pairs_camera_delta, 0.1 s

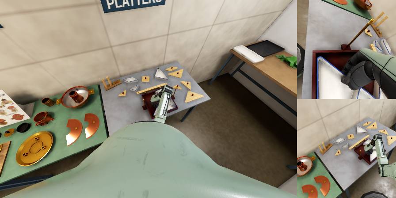R 86 67 975, 26 59 76, -90 -14 41, 0, tips 20 45 148, 30 63 149, 10 62 149, -13 52 68. Base. Camera 1716, 0 -54 -84

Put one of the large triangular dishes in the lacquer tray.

position x=+2 y=-1 z=+1 rotation rx=+0.0 ry=+0.3 rz=-0.3 thumb thumb_x=+2 thumb_y=+32 thumb_z=-15 index index_x=-2 index_y=-9 index_z=-4 middle middle_x=-4 middle_y=-18 middle_z=-10 ring ring_x=+0 ring_y=+0 ring_z=+0 | base forward=+0 left=+0 turn_left=+0.0
